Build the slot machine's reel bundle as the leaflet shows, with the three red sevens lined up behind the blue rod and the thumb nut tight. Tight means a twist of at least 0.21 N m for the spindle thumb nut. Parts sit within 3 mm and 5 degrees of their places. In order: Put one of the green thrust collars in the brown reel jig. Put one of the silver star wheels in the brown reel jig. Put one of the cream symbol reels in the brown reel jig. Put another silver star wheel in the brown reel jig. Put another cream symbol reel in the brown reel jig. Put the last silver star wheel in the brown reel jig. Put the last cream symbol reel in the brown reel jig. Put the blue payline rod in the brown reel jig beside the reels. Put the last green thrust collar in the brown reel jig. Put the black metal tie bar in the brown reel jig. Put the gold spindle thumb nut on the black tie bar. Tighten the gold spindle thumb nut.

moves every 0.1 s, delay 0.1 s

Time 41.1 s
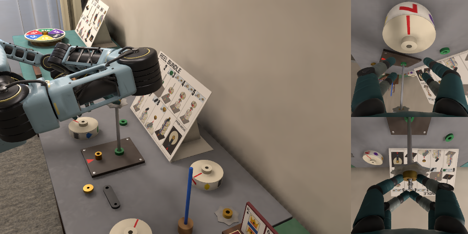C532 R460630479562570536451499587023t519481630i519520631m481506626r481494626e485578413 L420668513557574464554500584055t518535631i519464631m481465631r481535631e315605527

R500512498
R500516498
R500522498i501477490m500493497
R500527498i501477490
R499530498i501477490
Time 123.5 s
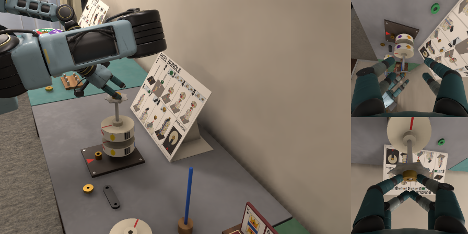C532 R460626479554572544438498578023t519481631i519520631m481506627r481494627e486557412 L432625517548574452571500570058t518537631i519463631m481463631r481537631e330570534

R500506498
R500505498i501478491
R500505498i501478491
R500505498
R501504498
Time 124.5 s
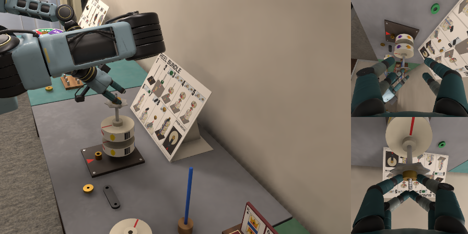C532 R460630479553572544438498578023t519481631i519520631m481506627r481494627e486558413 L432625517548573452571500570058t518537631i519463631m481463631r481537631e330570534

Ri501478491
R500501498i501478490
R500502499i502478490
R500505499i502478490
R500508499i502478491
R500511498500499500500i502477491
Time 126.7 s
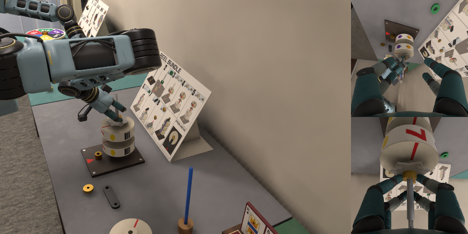C532 R460647479553572544437498578024t519480631i519521630m481506626r481494626e484568417 L432625517548573452571500570058t518537631i519463631m481463631r481537631e330571534

Ri502476490
Rt500510497i502482493m500495497r500505497
Rt500503499i501494498m500498499r500502499
Rt500499500i500501500m500501500r500499500
Rt500497500i500503500m500503500r500497500
Rt500495500i500505500m500505501r500495501
Rt500485500i500514500m500520503r500480503
Rt500483500i500514500m500521504r500479504
R499500498t500484499i500507500m500519503r500481503
Rt500494500m500512502r500488502
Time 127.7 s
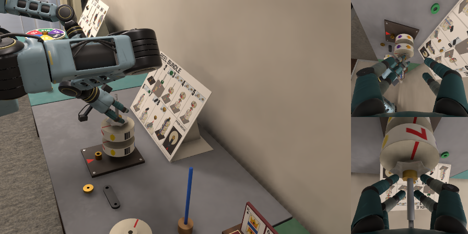C532 R461647480553572544437498578052t519465631i519534631m481524630r481476630e484568417 L432625517548574452571500570058t518537631i519463631m481463631r481537631e330571534

Rt500503500
Rt500506501
Rm500502500r500498500
hold
Rm500501500
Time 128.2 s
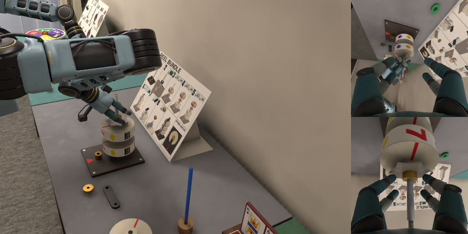C532 R461648479553572545437498578051t519467631i519534631m481533631r481468631e484568417 L432625517548574452571500570058t518537631i519463631m481463631r481537631e330571534

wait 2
R498497497t500502500i500497500m500497500r500503500
R496495494t500507499i500490499m500490499r500510499
R493490491t500503500i500496500m500496500r500504500
R489486488t499500500i500500501m500501500r500499500
R483479484t500497501i500503501
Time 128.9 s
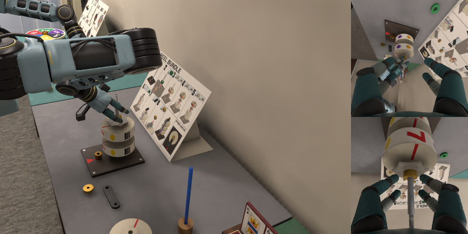C532 R458645477553572545437498577042t519471631i519528631m481528631r481472631e485567416 L432625517548573452571500570058t518537631i519463631m481463631r481537631e330571534

R480474480500501500500t500498500
R483476475499504502500
R490481472498508504500
R498490470497513507500
R505498469496516509500e509502485
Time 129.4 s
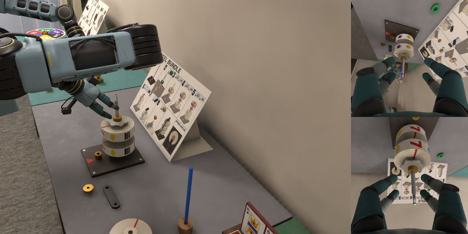C532 R452636467553575539443497582046t518469631i519531631m481531631r481469631e486565414 L432625517548573452571500570058t518537631i519463631m481463631r481537631e330571534

R509503469495518510500
R510506469495519511500
R511507469495520511500
R511508469494520511500
R512508469494519511500
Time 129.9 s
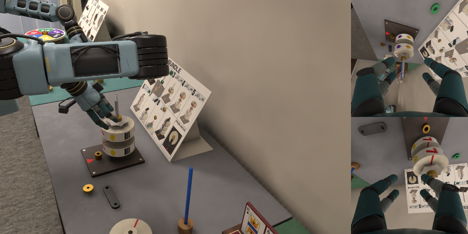C532 R456639453547587518471496596046t518469631i519531631m481531631r481469631e491568404 L432625517548573452571500570058t518537631i519463631m481463631r481537631e330571534

R512508468495519511500
R513509466495519510500
R513510465496519510500
R512510466498520509500e507502462
R512510467500520508500
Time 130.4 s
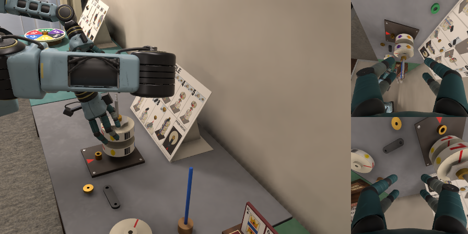C532 R461643438535594502500498600046t518469631i519531631m481531631r481469631e494570388 L432625517548573452571500570058t518537631i519463631m481463631r481537631e330571534

R511511468502521507500
R512511468502521507500
R512512468503521507500
R513512467503521507500
R514513466503521507500
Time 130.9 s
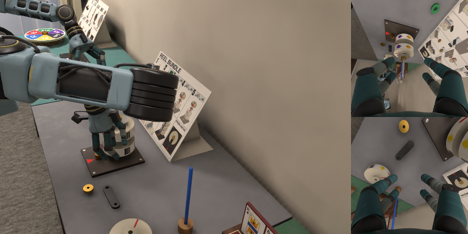C532 R466648425525597497532495595046t518469631i519531631m481531631r481469631e493572368 L432625517548573452571500570058t518537631i519463631m481463631r481537631e330571534

R514513465503521507500
R514513465502520507500
R514512466503520506500
R514512467503521506500
R513512467503521507500
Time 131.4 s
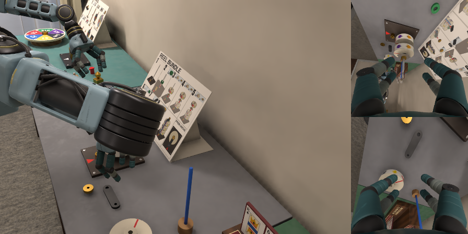C532 R472653411514599495557496582046t518469631i519531631m481531631r481469631e485571346 L432625517548574452571500570058t518537631i519463631m481463631r481537631e330571534

R512512469503521507500
R511512470502521507500
R512515469502521505500
R512518467502521504500
R512522466503521503500e477498476
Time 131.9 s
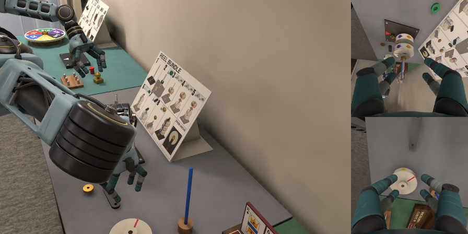C532 R477660398504600497580499560046t518469631i519531631m481531631r481469631e474569332 L432625517548574452571500570058t518537631i519463631m481463631r481537631e331571534

R511524467503521502500
R510525470503522501500
R508524473502522501500
R507520478502518501500
R504514484501513500500
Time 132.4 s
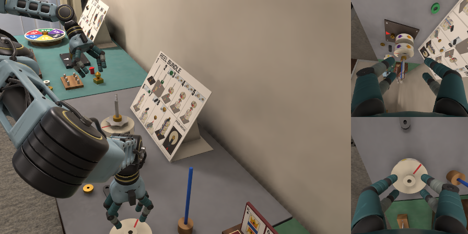C532 R481670385500600500595500532046t518469631i519531631m481531631r481469631e468568326 L432625516548574452571500570058t518537631i519463631m481463631r481537631e330571534

R502507490501507500500
hold
hold
hold
hold
hold
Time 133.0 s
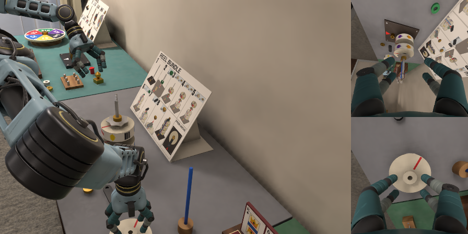C532 R481672383500600501597500526046t518469631i519531631m481531631r481469631e467568326 L432625517548574452571500570058t518537631i519463631m481463631r481537631e330571534

R499500500
R499500501
hold
R499500501
hold
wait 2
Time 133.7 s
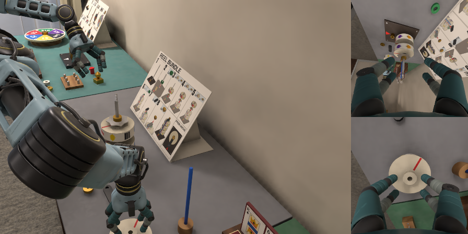C532 R481672383500600501597500526046t518469631i519531631m481531631r481469631e468568326 L432625516548574452571500570058t518537631i519463631m481463631r481537631e330571534

R499502500e507496506 Le502495500
R499505500
R499509501
R498513501
R498513501
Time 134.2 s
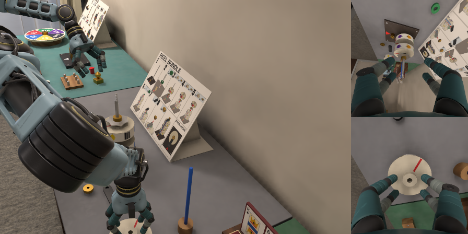C532 R481675383500600501597500526046t518469631i519531631m481531631r481469631e471568329 L432625516548574452571500570058t518537631i519463631m481463631r481537631e331570534

R499512501
R499510501
R499509501
R499507500
hold
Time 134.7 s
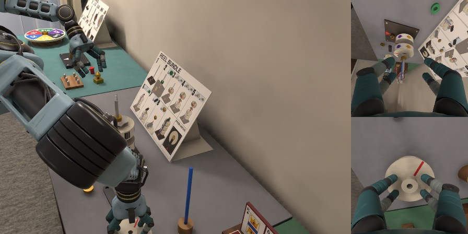C532 R481680384500600501597500526046t518469631i519531631m481531631r481469631e474570332 L432625516548574452571500570058t518537631i519463631m481463631r481537631e331570534

R499502500
hold
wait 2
R500500499t500506500i500494500m500494500r500506500
Rt500512500i500488500m500488500r500512500
R500500498t500512500i500488500
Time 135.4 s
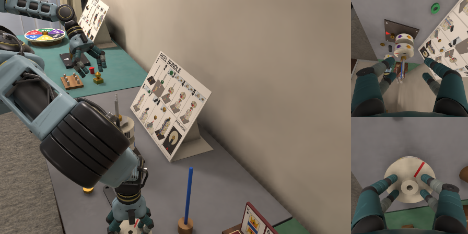C532 R481681384500600501597500526037t518473631i519527631m481527631r481473631e475570332 L432625517548574452571500570058t518537631i519463631m481463631r481537631e331570534

Rt500512500i500487500m500488500r500512500
R500500499t500510500i500489500m500489500r500511500
Rt500506498i500490497m500491498r500509498
Rt500514494i500478490m500479491r500521491
Rt500522488i500468480m500469481r500531481
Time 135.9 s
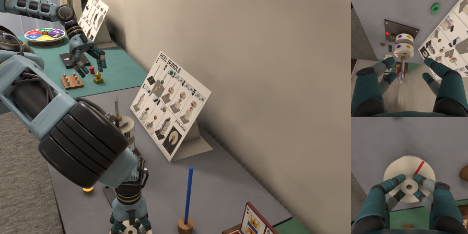C532 R481681384500600501597500526014t519485631i519515631m481515631r481485631e475570332 L432625516548574452571500570058t518537631i519463631m481463631r481537631e331570534

Rt500522488i500468480m500468480r500532480
hold
Rr500531481
Ri500470481
Rt498516492
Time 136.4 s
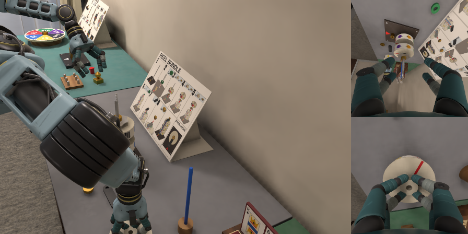C532 R481681384500600501597500526003t520492628i519511629m481513630r481487630e475570332 L432625517548574452571500570058t518537631i519463631m481463631r481537631e331570534

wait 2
R499498500
R499496500
R499493500500499500500
R499490501
R499487501500498500500
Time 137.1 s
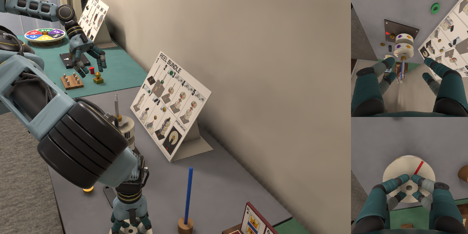C532 R482679384500600501596500527003t520492628i519511629m481513630r481487630e474569331 L432625516548574452571500570058t518537631i519463631m481463631r481537631e331570534

R498484502500498500500
R498480503500497500500
R497477506500496500500
R497473511500493500500
R496471518500491500500
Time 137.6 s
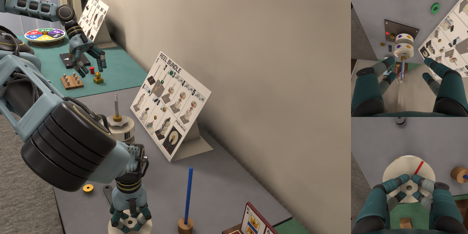C532 R481670386500600501595500532003t520492628i519511629m481513630r481487630e470567328 L432625516548574452571500570058t518537631i519463631m481463631r481537631e331570534

R495471523500486500500
R495473525500482500500
R495474527500480500500
R495474530500479500500
R495474532500479500500
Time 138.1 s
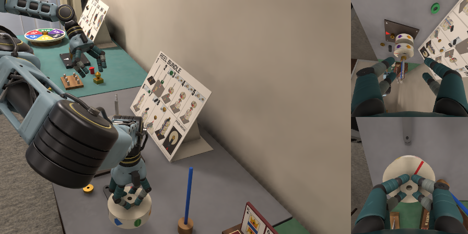C532 R480659397500600501584500555002t520493627i519511629m481513630r481487630e473567330 L432625516548574452571500570058t518537631i519463631m481463631r481537631e331570534

R495473533500479500500
R495473533500479500500
R494473532500479500500
R492472532500479500500
R492472532500479500500
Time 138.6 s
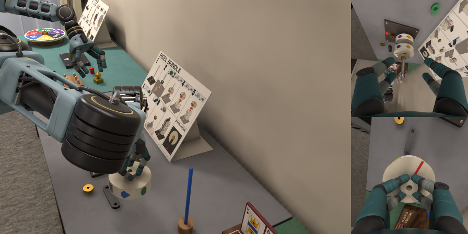C532 R478647412500600501562500578002t520493627i519511629m481513630r481487630e481568339 L432625517548574452571500570058t518537631i519463631m481463631r481537631e331570534

R493472532500479500500
R494472531500479500500
R494473529500480500500
R494473527501480500500
R494474527501480500500
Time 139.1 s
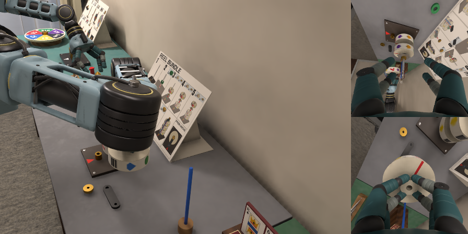C532 R476634427500600500532500595002t520493627i519511629m481513630r481487630e488567351 L432625517548574452571500570058t518537631i519463631m481463631r481537631e331570534

R493474527501479500500
R493473527500479500500
R494472528500479500500
R495472528500479500500
R495473527500479500500
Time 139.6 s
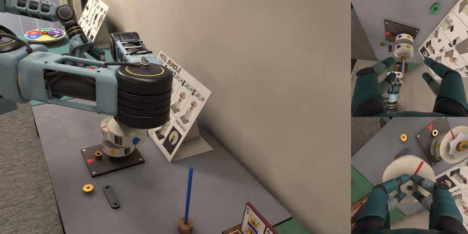C532 R474623439499600500501500600001t520493627i519511629m481513630r481487630e493564363 L432625517548574452571500570058t518537631i519463631m481463631r481537631e331570534

R493475526501479500500
R492478526500479500500
R491481526501479500500e502490531
R491484527500480500500
R490487527501479500500
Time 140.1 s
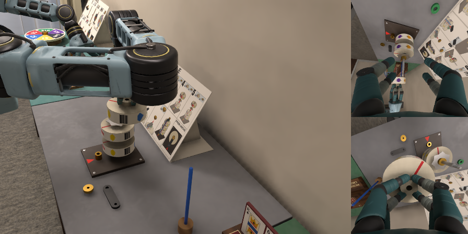C532 R471615450499600500473500596001t520493627i519511629m481513630r481487630e494560377 L432625517548574452571500570058t518537631i519463631m481463631r481537631e331570534

R488489528501479500500
R486493528501479500500
R484496529500479500500
R483499529500479500500
R483500529501479500500
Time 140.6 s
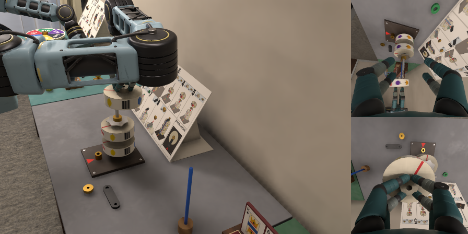C532 R465612464499600499441500581001t520494627i519511629m481513630r481487630e494559392 L432625517548574452571500570058t518537631i519463631m481463631r481537631e330570534

R483501528501479500500e491498532
R483501527501480500500
R485501525501481500500
R487500523501483500500t498513493i500471482m500470482r500530482
R490501517501488500500
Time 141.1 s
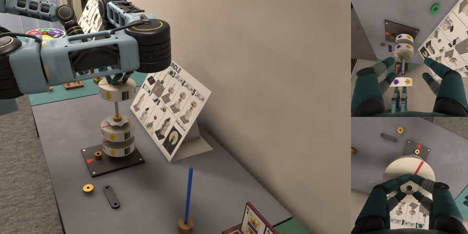C532 R460613475499600499422500563001t520494627i519511629m481513630r481486630e490559405 L432625517548574452571500570058t518537631i519463631m481463631r481537631e330571534

R494501510501492500500
hold
R499499500
hold
hold
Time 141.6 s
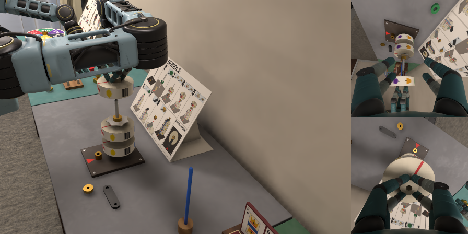C532 R458613478499600500418499557001t521493627i519511629m481512630r481486630e489559408 L432625517548574452571500570058t518537631i519463631m481463631r481537631e330571534

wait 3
R501499497
hold
R500499497
hold
hold
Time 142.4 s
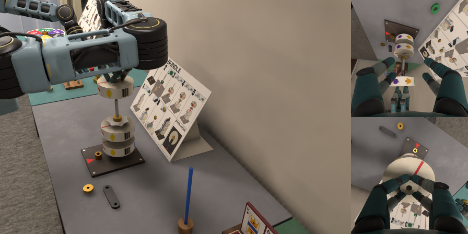C532 R458613478499600500418499557001t521493627i519511629m481512630r481486630e489559407 L432625517548574452571500570058t518537631i519463631m481463631r481537631e330571534

hold
R500502498501499500500
R500504498502499500500
R500507497503499500500
R500510497503499500500
R500512497
R500512498
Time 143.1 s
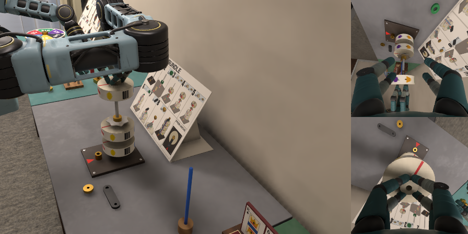C532 R459616478499600503417498556001t521494627i519511629m481512630r481486630e490561406 L432625517548574452571500570058t518537631i519463631m481463631r481537631e330571534

R499512498
R499512499
R500511499
R500510498
R500508498t498512493i500473483m500472483
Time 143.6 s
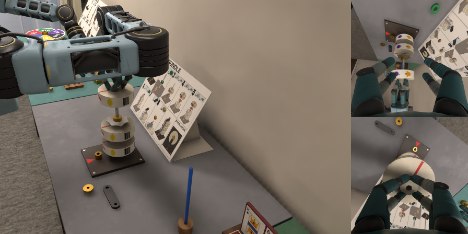C532 R459622478499600503417497556001t521494627i519510629m481512630r481486630e490564406 L432625517548574452571500570058t518537631i519463631m481463631r481537631e330571534

R499507498
R499507498
R499507498
R500505498i500472482m500471482r500531481
R500504498
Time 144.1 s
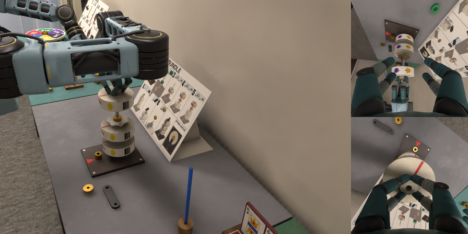C532 R458625478499600503417497556001t521494627i519510629m481512629r481486630e490565406 L432625517548573452571500570058t518537631i519463631m481463631r481537631e330571534

hold
hold
hold
R500502498
R500506498e499499502
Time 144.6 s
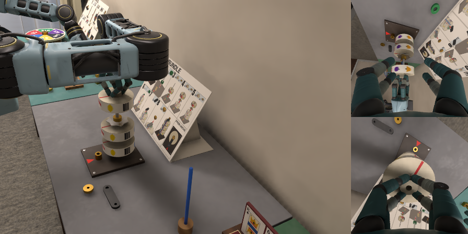C532 R458626478499600503417497556001t521494627i519510629m481512629r481486630e490566406 L432625517548573452571500570058t518537631i519463631m481463631r481537631e330571534

R500512498
R500517498
R500519498
R500519497
R500516498
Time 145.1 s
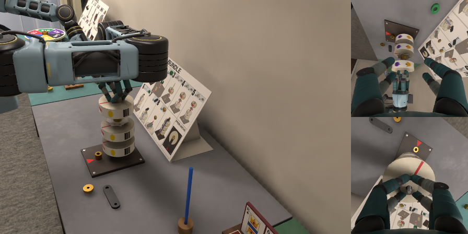C532 R458633478499600503417497556000t521494627i519510629m481512629r481486630e489568407 L432625517548573452571500570058t518537631i519463631m481463631r481537631e330570534

R500513498
R501510498
R501508497
R501505498
R501504498t498513492m500470481r500532480
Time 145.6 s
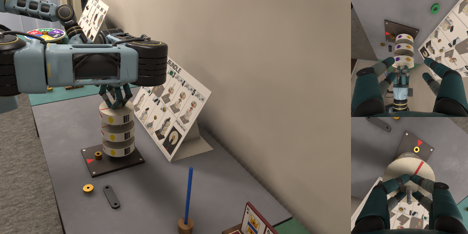C532 R458638478499600503417497556000t521494627i519510629m481512629r481486630e489570407 L432625517548573452571500570058t518537631i519463631m481463631r481537631e330570534

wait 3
R501499498t498512493r500531481
Rt498505497i500481489m500480489r500522488
R501498498t498489502i500502499m500501498r500501498
R501497498t498478504i500518502m500516501r500486501
Rt498476504i500521502m500519501r500484501
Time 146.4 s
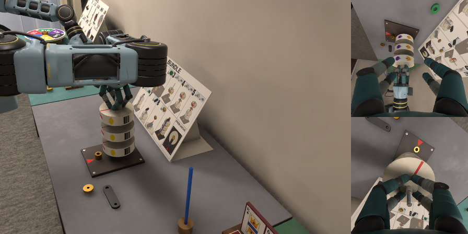C532 R458638478499600503417498556011t520486628i519514629m481516629r481483630e489570407 L432625517548573452571500570058t518537631i519463631m481463631r481537631e330570534

R500497498t499478503i500522502m500519502r500483501
Rt499492501i500511501m500510501r500491501
R499498499t500499500i500503500m500503500r500497500
Rt500503500i500498500m500499500
Ri500498500r500501500
